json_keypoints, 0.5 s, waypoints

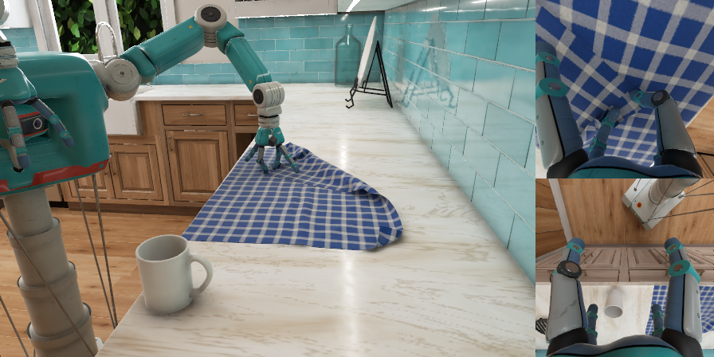R 418 0 233, 0 0 -100, 0 100 0, 126, tips 0 -73 123, 72 0 123, 0 72 123, -72 0 123. L 249 610 15, -1 0 -100, 26 -97 0, 24, tips 0 18 123, 96 0 108, 0 -19 123, -92 0 112. Camera 1141 -23 401, -77 53 -36, 58 81 -3
{"right": {"points": [418.0, 0.1, 353.0, 417.8, -72.9, 233.0, 417.8, 73.2, 233.1], "thumb": [0.0, -72.5, 123.2], "index": [72.4, 0.0, 123.3], "middle": [0.0, 72.4, 123.3], "ring": [-72.4, 0.0, 123.3]}, "left": {"points": [251.0, 610.1, 134.5, 255.1, 589.2, 14.5, 243.8, 631.3, 14.6], "thumb": [0.0, 18.2, 123.0], "index": [96.3, 0.0, 108.3], "middle": [0.0, -18.8, 123.2], "ring": [-92.1, 0.0, 112.1]}}

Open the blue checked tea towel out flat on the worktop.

{"right": {"points": [418.4, 0.8, 352.8, 418.3, -72.3, 232.8, 418.2, 73.8, 232.8]}, "left": {"points": [251.2, 610.4, 132.0, 253.4, 595.7, 12.0, 245.5, 625.2, 12.1], "thumb": [0.0, 11.9, 122.8], "index": [95.8, 0.0, 108.9], "middle": [0.0, -11.0, 123.3], "ring": [-96.0, 0.0, 108.2]}}
